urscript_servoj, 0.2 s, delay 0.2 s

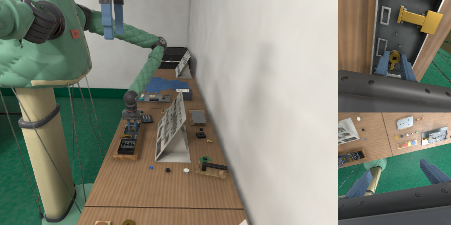R joints 51 102 -29 123 -71 104 -152, 469 -588 689, 0 0 -100, 0 -100 0, 110. L joints 72 28 -130 123 -135 63 -157, 393 56 46, 0 0 -100, -100 0 0, 25. Torso joints 933. Base. Camera 603 -1183 745, 1 91 -42, 100 0 3
servoj([0.8932, 1.7787, -0.5106, 2.1487, -1.2420, 1.8184, -2.6591]) # right
rq_move(0) # right
servoj([1.2582, 0.4809, -2.2747, 2.1492, -2.3519, 1.0942, -2.7349]) # left
rq_move(198) # left
set_torso([0.933])
set_base([0.000, 0.000, 0.0000])

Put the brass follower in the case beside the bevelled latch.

servoj([0.8924, 1.7757, -0.5086, 2.1474, -1.2431, 1.8210, -2.6580]) # right
servoj([1.2564, 0.4799, -2.2752, 2.1451, -2.3502, 1.0915, -2.7376]) # left
rq_move(165) # left
set_base([0.000, 0.000, -0.0002])
